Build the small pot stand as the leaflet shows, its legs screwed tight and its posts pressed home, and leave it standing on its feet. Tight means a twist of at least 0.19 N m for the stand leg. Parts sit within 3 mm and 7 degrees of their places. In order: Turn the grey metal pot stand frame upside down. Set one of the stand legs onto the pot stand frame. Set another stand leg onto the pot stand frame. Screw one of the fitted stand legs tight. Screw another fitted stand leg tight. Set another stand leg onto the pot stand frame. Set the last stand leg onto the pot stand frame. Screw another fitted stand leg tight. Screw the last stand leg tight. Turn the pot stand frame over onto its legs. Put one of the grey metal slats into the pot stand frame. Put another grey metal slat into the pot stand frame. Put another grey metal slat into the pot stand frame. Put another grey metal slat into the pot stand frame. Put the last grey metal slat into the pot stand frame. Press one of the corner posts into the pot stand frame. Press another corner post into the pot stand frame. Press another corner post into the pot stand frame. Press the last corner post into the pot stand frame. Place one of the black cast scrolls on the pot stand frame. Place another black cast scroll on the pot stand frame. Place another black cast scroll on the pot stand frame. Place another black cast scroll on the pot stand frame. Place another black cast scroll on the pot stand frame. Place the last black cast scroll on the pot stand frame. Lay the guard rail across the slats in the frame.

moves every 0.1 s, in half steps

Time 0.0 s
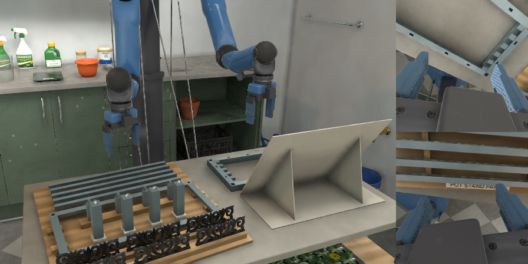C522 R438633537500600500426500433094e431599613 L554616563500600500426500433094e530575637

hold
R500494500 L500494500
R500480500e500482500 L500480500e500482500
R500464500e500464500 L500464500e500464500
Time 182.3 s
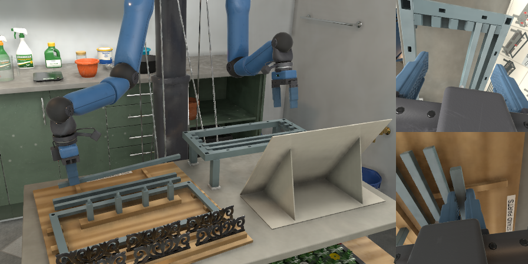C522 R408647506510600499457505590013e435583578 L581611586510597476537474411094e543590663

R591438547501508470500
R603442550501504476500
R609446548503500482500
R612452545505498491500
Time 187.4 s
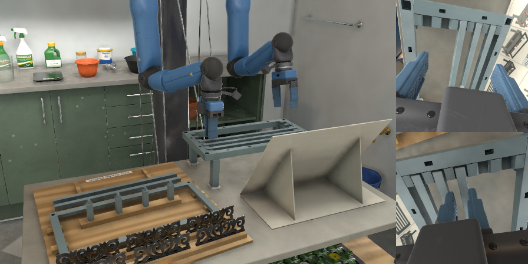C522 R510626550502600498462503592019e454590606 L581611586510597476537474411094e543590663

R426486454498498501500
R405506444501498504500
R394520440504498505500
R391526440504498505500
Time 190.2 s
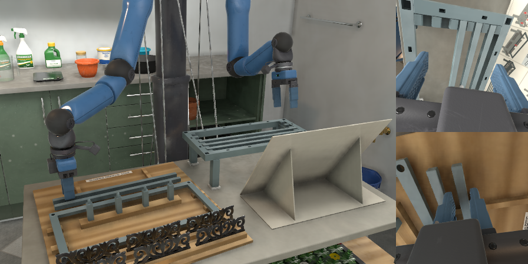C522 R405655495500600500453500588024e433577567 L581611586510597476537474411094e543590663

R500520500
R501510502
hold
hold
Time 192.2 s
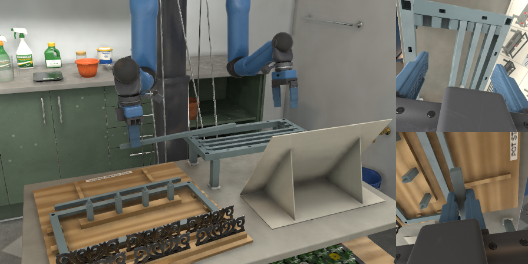C522 R454622521506600496461507592013e449589598 L581611586510597476537474411094e543590663

R615492555495502497500
R615498558496500495500
R613502562
R610504565502500499500
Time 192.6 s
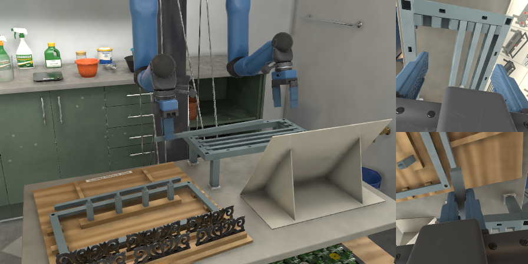C522 R479622534506600493462509592013e450590609 L581611586510597476537474411094e543590663

R605506571504500499500
R602508580507500496500
R596512582510500500500
R586514579511500501500
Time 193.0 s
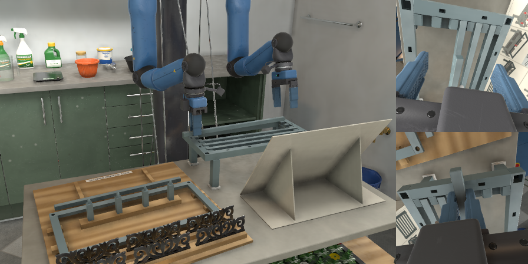C522 R501625551504600497462504592013e449590611 L581611586510597476537474411094e543590663

R565514566508500501500
R544512547506498501500
R523510525504498499500
R509510508503500497500
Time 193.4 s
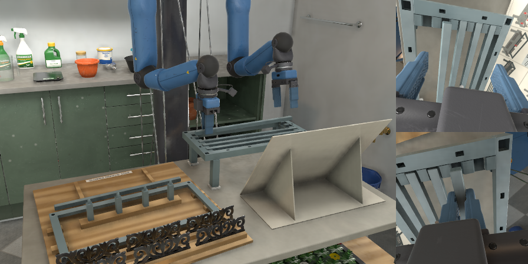C522 R509627560502600501461500592013e449590611 L581611586510597476537474411094e543590663

hold
hold
hold
R503500500
R504500499502500496500
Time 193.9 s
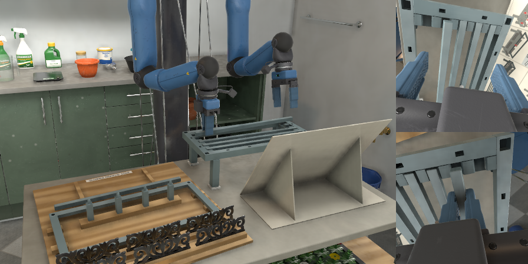C522 R509628560502600501462500592013e449590611 L581611586510597476537474411094e543590663

R503502500
R503506500
R502510499
R500510500
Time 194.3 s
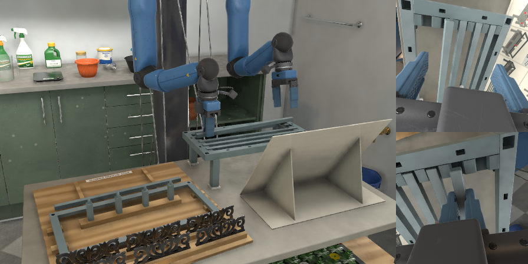C522 R509630560503600501462500592013e449590611 L581611586510597476537474411094e543590663

R498510501
R499508498
R497506497
R497502497500500500500
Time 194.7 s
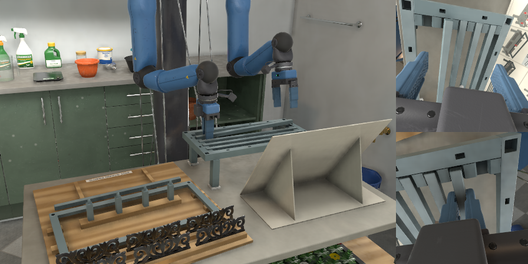C522 R509632560503600502462500592013e449590611 L581611586510597476537474411094e543590663

R499502498
R500502497500500500500
R502502499498500501500
R503502500498500501500
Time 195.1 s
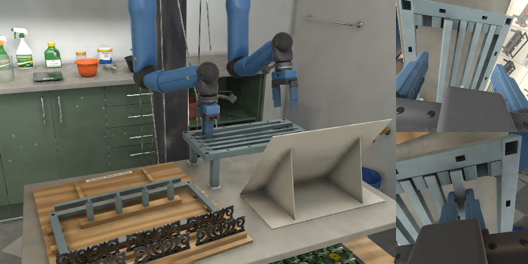C522 R509632560501600501462500592013e449590611 L581611586510597476537474411094e543590663

R502502499498500501500
R502502499500500503500
R502500499
hold
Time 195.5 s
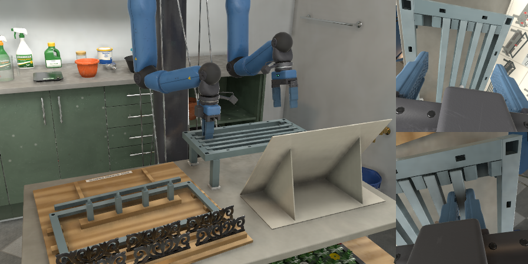C522 R509633560499600501462499592013e450590610 L581611586510597476537474411094e543590663

hold
hold
R502500499499500498515
R502500499499502498506
hold
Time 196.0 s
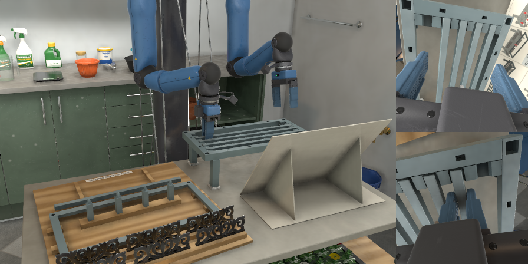C522 R509633559499600500462500593023e449590610 L581611586510597476537474411094e543590663

R502498499500500500500
hold
R500496500
R498486501
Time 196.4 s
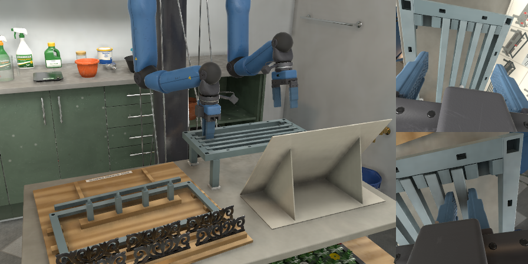C522 R509632559499600500462500593019e450590610 L581611586510597476537474411094e543590663

R497472500499498498500
R488460489496498495500
R473458476495498494505
R451474460
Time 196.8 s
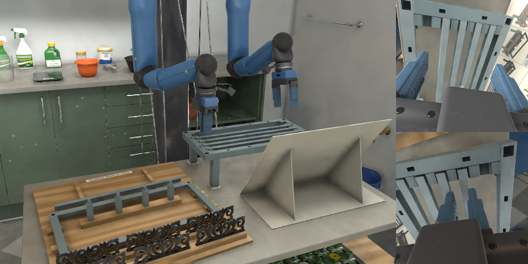C522 R506625557503600498461503592019e449590611 L581611586510597476537474411094e543590663

R430494443498498501500
R417510434500496503500
R409518430503496503500
R405524428503496503500
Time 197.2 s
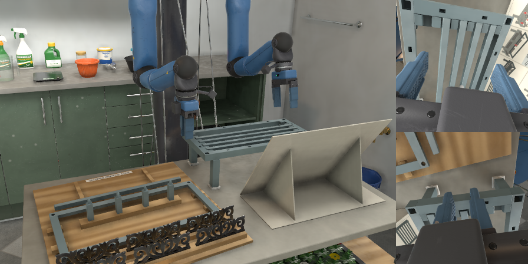C522 R488626543502600499459502591024e449590610 L581611586510597476537474411094e543590663

R402528428501496504500
R402530431501496504500
R404530431
R403532429500498503500
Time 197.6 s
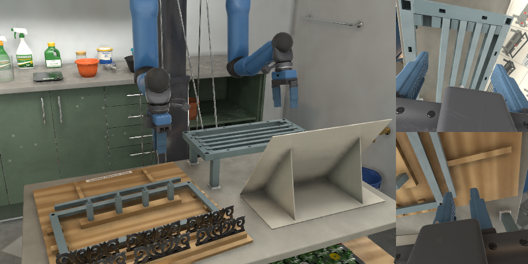C522 R467632527501600500456500590024e451590604 L581611586510597476537474411094e543590663

R405534428500498503500
R406534430500498503500
R407534431500498503500
R409532433
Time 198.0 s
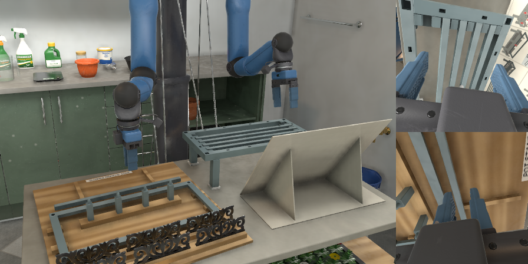C522 R446640512500600501455499589024e448588591 L581611586510597476537474411094e543590663

R407530434500498503500
R404524437
R402520438498498501500
R404518439
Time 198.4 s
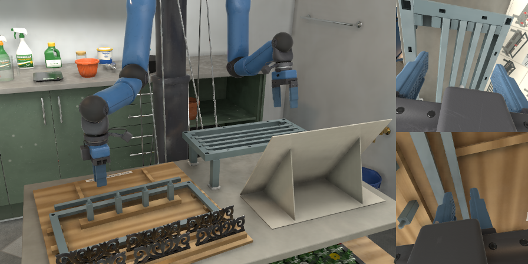C522 R425646498500600501454499589024e442583575 L581611586510597476537474411094e543590663

R410516444
R432510458497500500500
R459504472
R481500487498498501500
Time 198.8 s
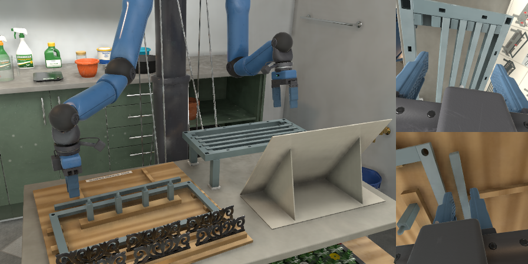C522 R410649488501600500454500589024e434575563 L581611586510597476537474411094e543590663

hold
hold
hold
R499510498
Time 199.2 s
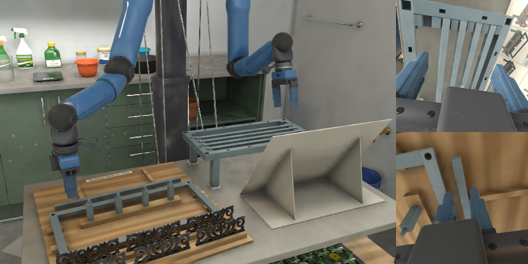C522 R409648488500600500453500588024e434575563 L581611586510597476537474411094e543590663

R496520495
R496528495
R499534498500500500476
R500530500
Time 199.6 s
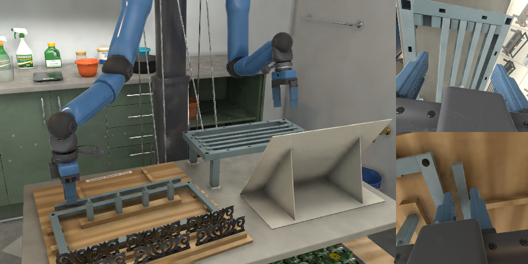C522 R409655487500600500453500588024e433573560 L581611586510597476537474411094e543590663

R500520500
hold
hold
hold
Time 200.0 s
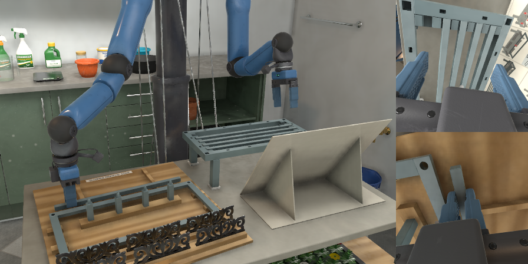C522 R409656487500600499453500588013e432572559 L581611586510597476537474411094e543590663

hold
hold
hold
R503496500500502500500
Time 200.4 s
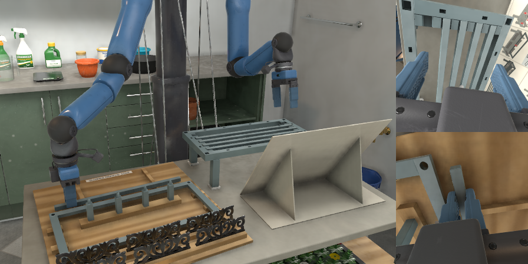C522 R409656487500600500453500588013e432572559 L581611586510597476537474411094e543590663

R510484502500504497500
R530464509502512493500
R555452517504522489500
R578446529506530485500
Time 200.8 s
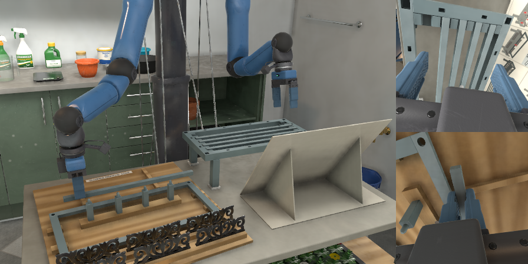C522 R417649489505600501465501594013e435576564 L581611585510597476537474411094e543590663

R598446541508534481500
R603448555507532484500
R600448565505526488500
R597452573502520493500
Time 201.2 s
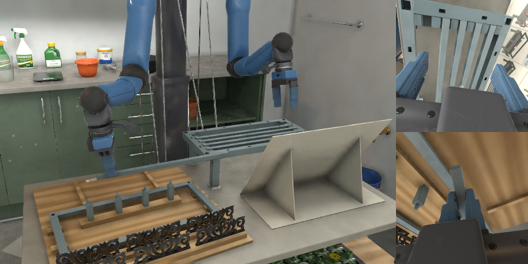C522 R439637502515599501488501599013e443584578 L581611586510597476537474411094e543590663

R593458579502514499500
R592462580500506500500
R590464581497502503500
R589468583497498505500
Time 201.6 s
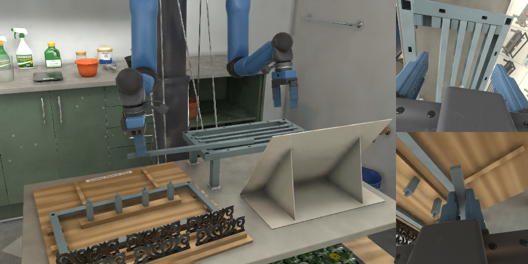C522 R459629520511599498493502600013e449589596 L581611586510597476537474411094e543590663

R589470580497492505500
R592476580497488503500
R594482580498484501500
R595486585498482501500
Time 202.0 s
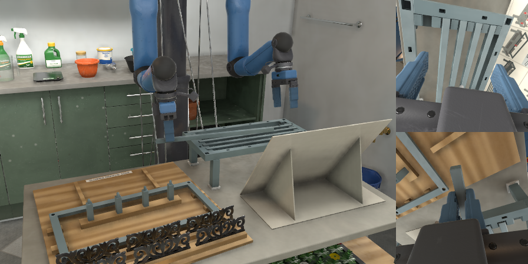C522 R480624538507600496483505598013e449590610 L581611586510597476537474411094e543590663

R597488586501480502500
R594494589504480502500
R586502589506480501500
R574510584506480501500
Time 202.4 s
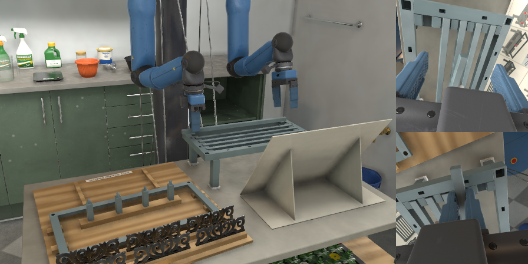C522 R499623557503600499468502595013e446590614 L581611586510597476537474411094e543590663

R558514574504484499500
R536514550504490499500
R518510524504494499500
R508506509
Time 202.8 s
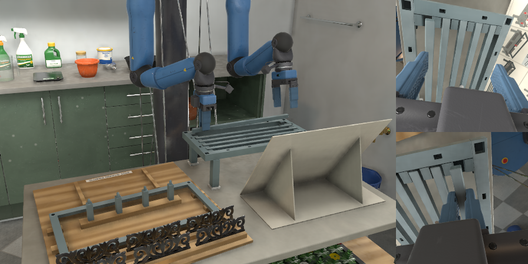C522 R506626567502600501462500592013e445590614 L581611586510597476537474411094e543590663

hold
R500500500500500497500
hold
R501498502
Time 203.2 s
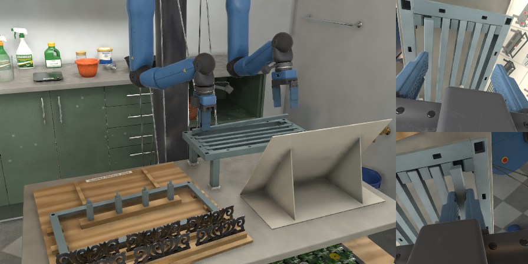C522 R506626567503600501462500592013e445590614 L581611586510597476537474411094e543590663

R501500502500500497500
R500502503502500496500
R501504504
R501508504500500497500
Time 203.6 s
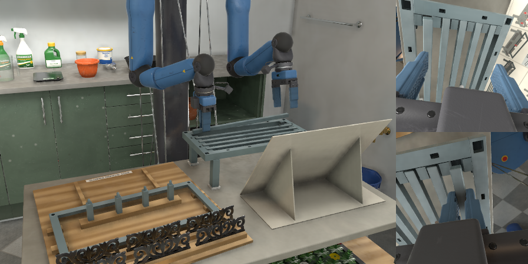C522 R506627567504600502462500592013e444590615 L581611586510597476537474411094e543590663

R500512503
R498512501500498497500
R498510501
R497508500
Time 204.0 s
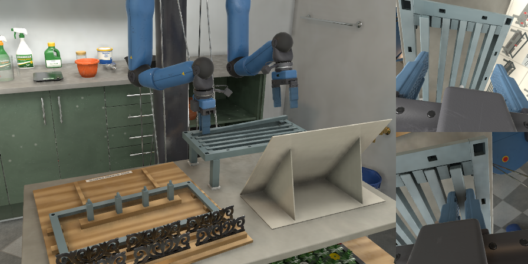C522 R506630568505600501461501592013e443590616 L581611586510597476537474411094e543590663

R494506499
R494502499500502500500
R498502501
R501502502501500502500
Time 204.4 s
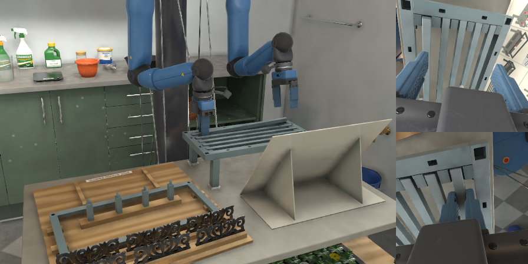C522 R505631567504600501462501592013e442590616 L581611586510597476537474411094e543590663

R501502502500500503500
R501502502498500501500
R501502502500500500500
R500502500500500500500
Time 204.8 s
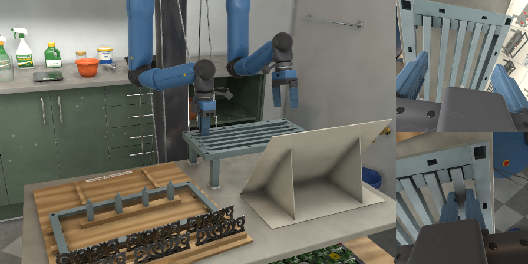C522 R506632567501600500462501592013e443590615 L581611586510597476537474411094e543590663

hold
hold
R501500502500500500514 L506506516504506499500
R501500502500500500506 L513514538509516498500
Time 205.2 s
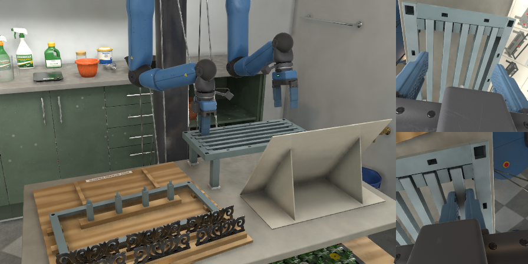C522 R506632567500600499462501592013e443590615 L582612588509597478533476409094e543590664

L520524569516528497500
L529532595520538496500
L536538610523546497500
R501498502 L541542616526550500500
